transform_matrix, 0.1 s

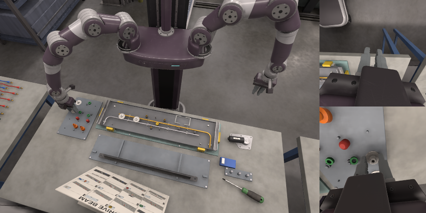R 317 -552 22, 0 0 -100, -11 -99 0, 28. L 165 532 163, 0 -1 -100, 27 96 -1, 16. Base. Camera 805 87 1015, -49 -8 -87, -12 99 -2
right matrix: 0.993 -0.115 -0.005 0.317 -0.115 -0.993 0.000 -0.552 -0.005 0.001 -1.000 0.022; gripper: 0.028
left matrix: -0.962 0.272 0.001 0.165 0.272 0.962 -0.005 0.532 -0.002 -0.005 -1.000 0.163; gripper: 0.016
base: 0.000 0.000 0.000

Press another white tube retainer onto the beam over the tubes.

right matrix: 0.993 -0.115 -0.004 0.316 -0.115 -0.993 -0.003 -0.552 -0.004 0.003 -1.000 0.014
left matrix: -0.962 0.272 0.000 0.165 0.272 0.962 -0.005 0.532 -0.002 -0.005 -1.000 0.163; gripper: 0.015
